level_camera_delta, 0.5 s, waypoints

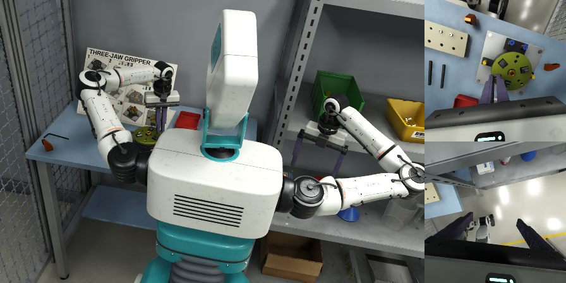R 448 787 997, 0 100 0, 88 0 -47, 128. L -107 867 1263, 0 100 0, -95 0 -30, 8. Base. Camera 969, 7 58 81, 99 -12 0

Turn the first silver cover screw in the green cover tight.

R500500500 L500500499500635500492 B500500500
